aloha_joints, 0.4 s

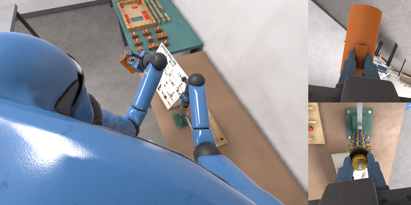R joints -33 25 80 0 -105 151, 501 57 1012, 0 0 -100, -88 48 0, 28. L joints 2 8 121 -57 -103 -106, 470 408 1200, 14 82 -56, -95 -5 -32, 17. Torso joints 842. Base. Camera 85 33 1747, 39 23 -89, 51 -86 0
[0.027, 0.148, 2.109, -0.992, -1.802, -1.857, 0.19, -0.574, 0.429, 1.397, 0.004, -1.828, 2.642, 0.30, 0.842, 0.000, 0.000, 0.000]

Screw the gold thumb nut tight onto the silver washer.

[0.026, 0.148, 2.108, -0.993, -1.801, -1.856, 0.10, -0.574, 0.431, 1.392, 0.004, -1.825, 2.642, 0.47, 0.842, 0.000, 0.000, 0.000]
